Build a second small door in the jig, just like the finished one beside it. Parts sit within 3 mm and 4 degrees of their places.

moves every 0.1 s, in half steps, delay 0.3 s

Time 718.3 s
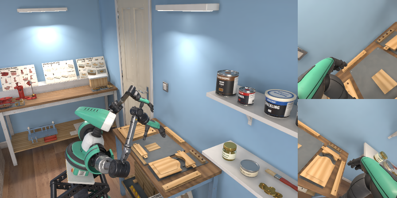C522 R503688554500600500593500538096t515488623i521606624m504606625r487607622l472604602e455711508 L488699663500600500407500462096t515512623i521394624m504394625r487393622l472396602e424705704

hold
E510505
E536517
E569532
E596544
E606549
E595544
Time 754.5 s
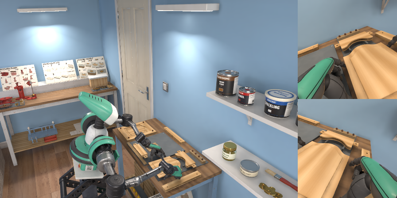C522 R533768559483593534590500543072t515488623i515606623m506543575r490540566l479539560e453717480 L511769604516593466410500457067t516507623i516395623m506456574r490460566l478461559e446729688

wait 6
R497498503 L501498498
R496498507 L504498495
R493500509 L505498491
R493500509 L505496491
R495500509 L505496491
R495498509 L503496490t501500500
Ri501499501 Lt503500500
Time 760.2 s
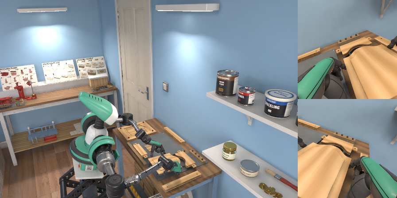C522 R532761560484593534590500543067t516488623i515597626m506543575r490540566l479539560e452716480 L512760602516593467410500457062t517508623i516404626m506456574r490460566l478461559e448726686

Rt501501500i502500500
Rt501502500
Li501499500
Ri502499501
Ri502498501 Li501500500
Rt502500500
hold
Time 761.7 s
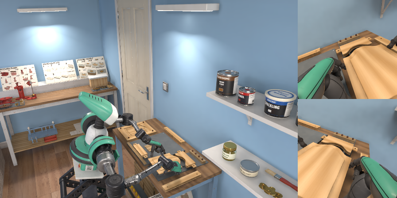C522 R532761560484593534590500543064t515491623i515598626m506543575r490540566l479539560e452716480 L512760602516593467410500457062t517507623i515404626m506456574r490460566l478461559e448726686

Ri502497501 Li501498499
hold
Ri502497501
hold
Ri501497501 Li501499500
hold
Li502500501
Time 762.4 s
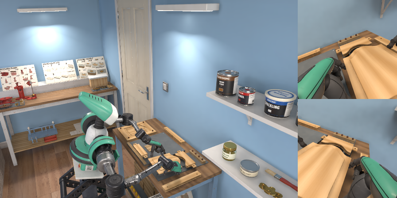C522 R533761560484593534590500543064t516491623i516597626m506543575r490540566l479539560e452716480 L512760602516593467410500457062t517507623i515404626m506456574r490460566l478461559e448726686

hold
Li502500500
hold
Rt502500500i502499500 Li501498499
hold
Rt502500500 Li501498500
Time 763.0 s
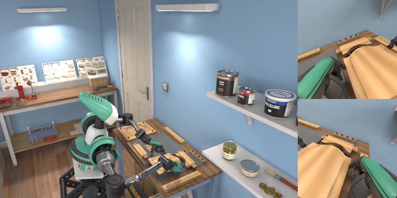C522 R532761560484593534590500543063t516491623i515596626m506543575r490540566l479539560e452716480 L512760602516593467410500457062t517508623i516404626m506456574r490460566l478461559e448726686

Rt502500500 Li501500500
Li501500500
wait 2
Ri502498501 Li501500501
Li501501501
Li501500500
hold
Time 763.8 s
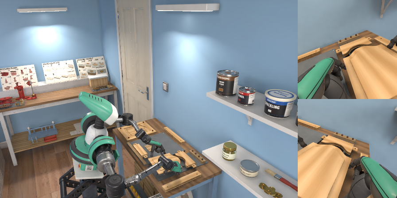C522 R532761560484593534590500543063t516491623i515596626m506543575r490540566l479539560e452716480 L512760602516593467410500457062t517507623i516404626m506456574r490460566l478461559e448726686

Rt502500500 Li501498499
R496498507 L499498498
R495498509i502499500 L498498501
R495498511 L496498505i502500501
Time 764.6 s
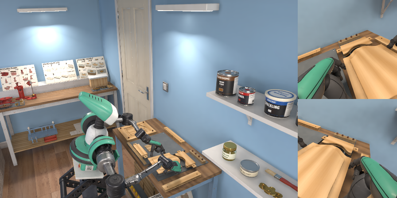C522 R532761561484593534590500543063t516491623i515596626m506543575r490540566l479539560e453716480 L512760603516593467410500457063t517507623i515403626m506456574r490460566l478461559e447726687

R490498526i502498501 L493498519i502498500
R490498528500498500500 L491496524
R489498530 L489496526500500500500
R489496530 L489496530
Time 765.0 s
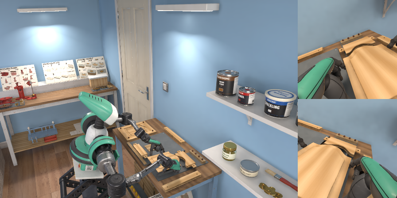C522 R531760565484593534590500543064t516491623i516597626m506543575r490540566l479539560e454716481 L511760607516593467410500457063t516508623i515403626m506456574r490460566l478461559e446726690

R490496528500498500500i502499500 L489498532
R492496529 L486498534
R492498529i501500500 L486496534500498500500
R492498529500498500500t499498500i501501500 L488496534
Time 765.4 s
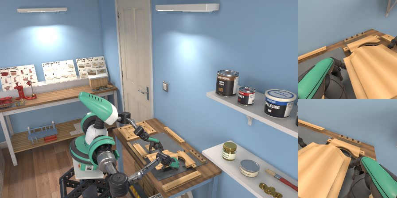C522 R530760571483593534590500543063t517491623i516596626m506543575r490540566l479539560e457715482 L509760613516593467410500456063t517508623i516403626m506456574r490460566l478461559e442727695

R492498527t498497500i500504499 L489498532t500501501i500498500
R492498529i498508498 L489500532500500500500t497503501i498494498
R489498532i498509498 L490500528i498493498
R488498534501498498500 L490498526t498503499
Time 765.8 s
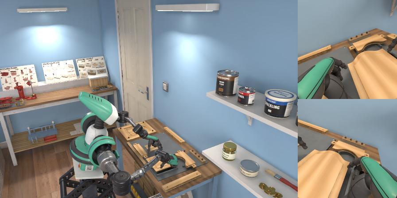C522 R528760576483593533590501544064t518491623i517596626m506543575r490540566l479539560e460714484 L507759620517593467410501455063t519508623i517402626m506456574r490460566l478461559e437727701

R488498534 L490498526t499502499
R488498534 L492498527500498500500
R488498534t499500500 L493498525t499501500
R488498534 L493498525
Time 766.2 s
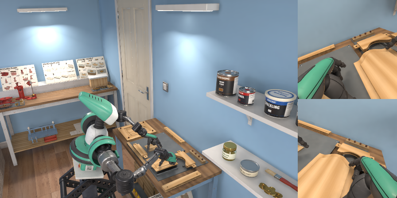C522 R526760584483593533589500545071t516488623i516606624m506543575r490540566l479539560e464714486 L504759627517593467410501455071t516511623i515394624m506456574r490460566l478461559e432727705

R488498536500498500500 L492500527
R488498536 L492500527
R488500534 L492500527
R490500535 L491500524500498500500
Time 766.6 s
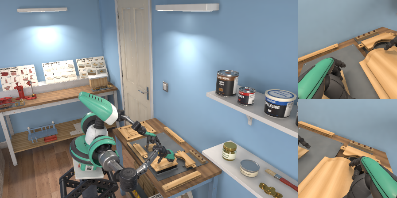C522 R524759591483593533589500546071t515488623i516606624m506543575r490540566l479539560e469713489 L503759633517593467411501455073t515513623i515394624m506456574r490460566l478461559e428727709

R488500534 L491500524
R488500534 L492500527
R488500534 L493500525
R488498534500498500500 L493498525
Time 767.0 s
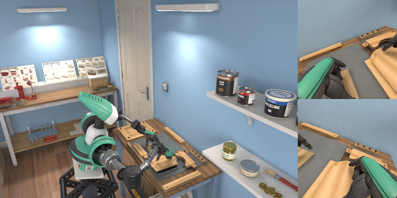C522 R522759599483593533589500546071t515488623i516606624m506543575r490540566l479539560e474712493 L502759638518593467411501454072t515513623i515394624m506456574r490460566l478461559e423727712

R488498534 L492498527
R490500535 L492500527
R490500535 L491502524500498500500
R488500536 L491502524
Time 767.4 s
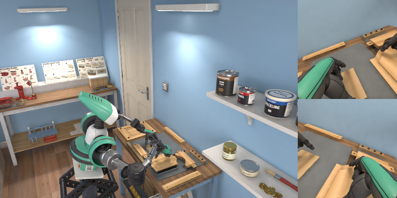C522 R519759607482593533588500547071t515488623i516606624m506543575r490540566l479539560e479712497 L500759644518593467411501454072t515513623i515394624m506456574r490460566l478461559e418727715

R486500535 L493500525
R488502534 L492500527
R489502532500498500500 L493500525
R489502532 L493502525
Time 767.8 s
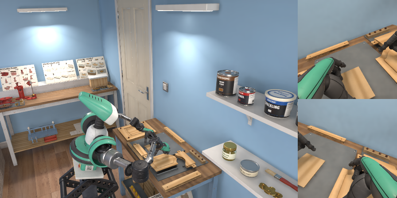C522 R517760614482593533588500547071t515488623i516606624m506543575r490540566l479539560e484711503 L499760649518593467412501453072t515513623i515394624m506456574r490460566l478461559e412727718

R489502532 L493504523500498500500
R489504530 L495506519
R490506528 L495506519
R491506524 L495506517
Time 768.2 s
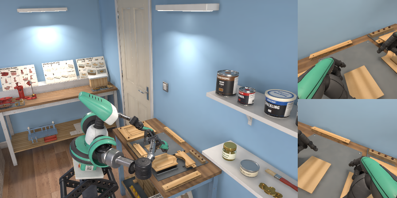C522 R515760622482593532588501548071t515488623i516606624m506543575r490540566l479539560e488711509 L497760655518593467412501453072t515513623i515394624m506456574r490460566l478461559e407726720

R492506523 L496506515
R492504521 L497506512
R492504521 L497504512
R493504519502498501500 L497504510
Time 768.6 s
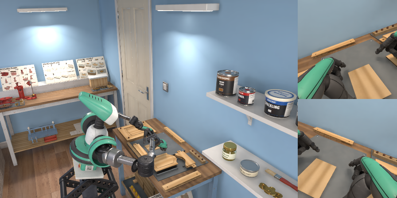C522 R513762627482593532588501548071t515488623i516606624m506543575r490540566l479539560e491712514 L497761659518593467412501452072t515513623i515394624m506456574r490460566l478461559e403726721

R493504517 L498504508
R494504513 L499504504
R495504511 L499502504
R495502509 L499502502
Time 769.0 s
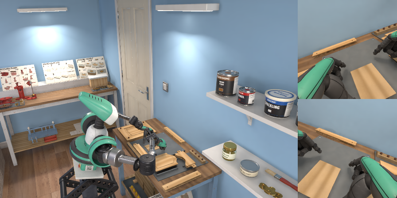C522 R512763631482593533588500548071t515488623i516606624m506543575r490540566l479539560e493713518 L496763661519593467412501452072t515513623i515394624m506456574r490460566l478461559e401726722

R495500509
hold
R499500502 L500500500
hold
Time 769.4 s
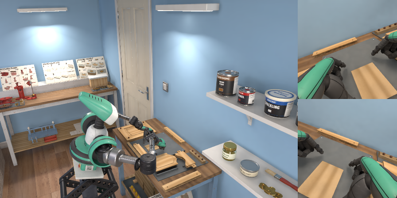C522 R511763634481593533587500549071t515488623i516606624m506543575r490540566l479539560e494713520 L496763662518593467412501452072t515513623i515394624m506456574r490460566l478461559e400726722

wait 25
R501494496 L501498496
R501490490 L500498492
R502484480 L501496488498500499500
R503480474502500501500 L502496484
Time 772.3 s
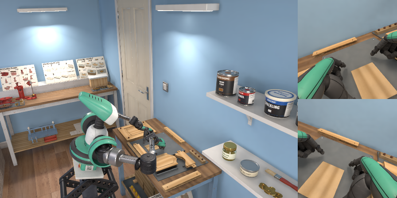C522 R511764635481593533587500549071t515488623i516606624m506543575r490540566l479539560e494713521 L496764662518593467412501452072t515513623i515394624m506456574r490460566l478461559e400726722

R503474466 L502496478498500499500
R505472460504502501500 L504494472498502499500
R509474453 L505494468498502499500
R515480446501502502500 L505494468498500499500
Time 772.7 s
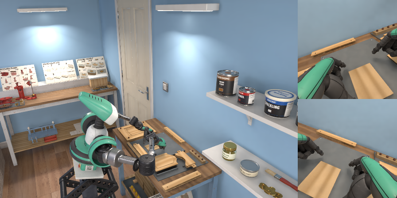C522 R511760630481592534587500548071t515488623i516606624m506543575r490540566l479539560e493712517 L496763659519592466412500452072t515513623i515394624m506456574r490460566l478461559e402727721

R520488443503500503500 L507496469496500499500
R523494442503500503500 L509498469496502499500
R523498442 L509500467497502497500
R523498442502502501500 L509500467
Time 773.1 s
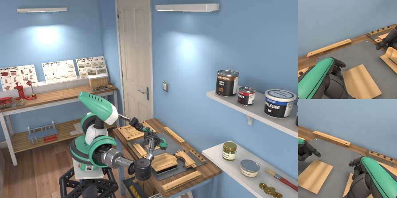C522 R514755620481591536588500547071t515488623i516606624m506543575r490540566l479539560e487712507 L497762652519592465412500453072t515513623i515394624m506456574r490460566l478461559e406728720

R523498442504502501500 L511500470498500499500
R523500442503502503500 L511500470496502499500e526502491
R525500443 L511500470497502497500
R525498443501500502500 L511500470497500497500
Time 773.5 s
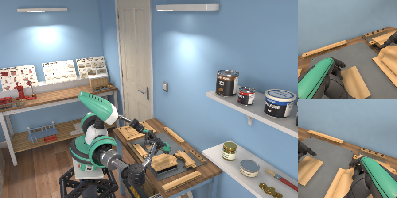C522 R518754607481590538589499546071t515488623i516606624m506543575r490540566l479539560e479713497 L499762645520591463411500454072t515513623i515394624m506456574r490460566l478461559e412730717

R523496442504500501500 L511500468496500499500
R523498440504502501500 L511502468496500499500
R523498440 L511502468
R525498441501502502500 L511500468497502497500
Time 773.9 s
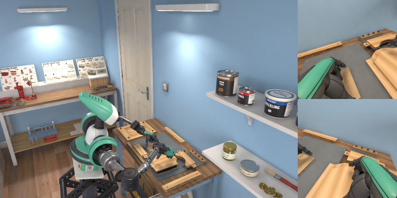C522 R523754595479589540589500546071t515488623i516606624m506543575r490540566l479539560e471714490 L502762639520589460411500454072t515513623i515394624m506456574r490460566l478461559e417731715

R525500443503500503500 L511500468
R525502443504500501500 L511502470497500497500
R523504442502502501500 L510504472e521502485
R522506446501502502500 L510506472498502499500
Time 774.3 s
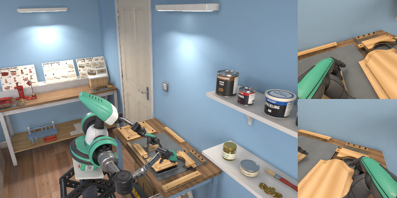C522 R528754582479588542590500545071t515488623i515606624m506543575r490540566l479539560e463714485 L504762632521588458411500455072t515513623i515394624m506456574r490460566l478461559e423733711

R521512454 L511508476498502499500
R520518460 L508512479498500499500
R518522466 L507512483
R514522471 L506512487
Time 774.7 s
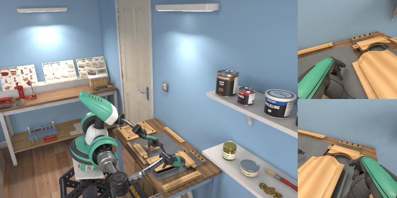C522 R533755570478587544590500544071t515488623i515606624m506543575r490540566l479539560e458714482 L506763625521587456410500456072t515513623i515394624m506456574r490460566l478461559e427734707

R512518479 L503512490
R509514482 L500510492
R506510487 L502506494
R505508491 L501504496
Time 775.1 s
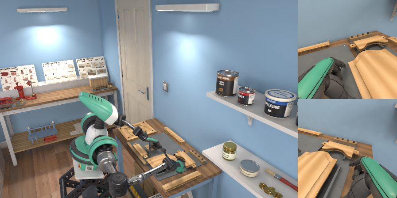C522 R536760563478587544590500544071t515488623i515606624m506543575r490540566l479539560e456714482 L508766622522587456410500456072t515513623i515394624m506456574r490460566l478461559e430736705

R504504495 L501502498
hold
hold
hold
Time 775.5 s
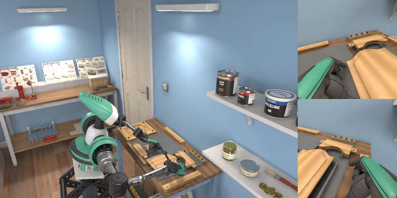C522 R538762560478587544590500544071t515488623i515606624m506543575r490540566l479539560e456714482 L508768621522587456410500456072t515513623i515394624m506456574r490460566l478461559e430737704

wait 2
L501500498
L502500494
L504498493
L505498491
L505498491
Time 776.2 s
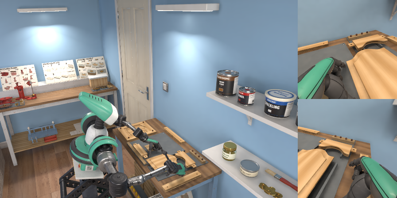C522 R538762560478587544590500544071t515488623i515606624m506543575r490540566l479539560e456714482 L508768620522587456410500456072t515513623i515394624m506456574r490460566l478461559e431738703

L505500489
L505500489
L505500489
L505500489t501499500
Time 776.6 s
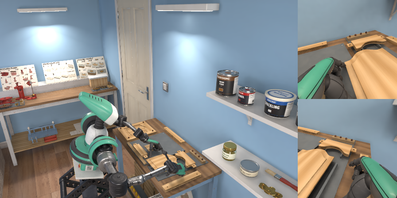C522 R538762560478587544590500544071t515488623i515606624m506543575r490540566l479539560e456714482 L509768619522587456410500456072t514513623i515394624m506456574r490460566l478461559e432738702

L505500489
L504500487t502499500
L505500489
L505502489
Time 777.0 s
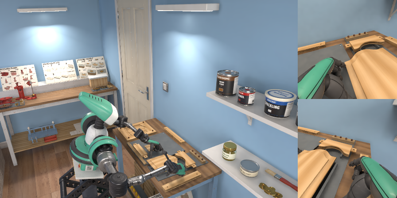C522 R538762560478587544590500544071t515488623i516606624m506543575r490540566l479539560e456714482 L510768616522587456410500456072t514512623i515394624m506456574r490460566l478461559e434738700

L505500489
L505500489
L507500490
L505500489
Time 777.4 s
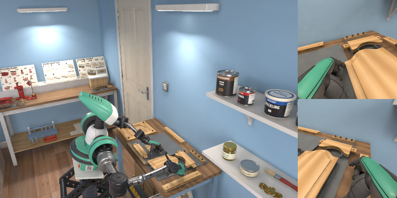C522 R538762560478587544590500544071t515488623i515606624m506543575r490540566l479539560e456714482 L511768614522587456410500456072t515512622i515394624m506456574r490460566l478461559e436738698

L505500489
L505500489
L505500489i501500500
L505500489t502498500
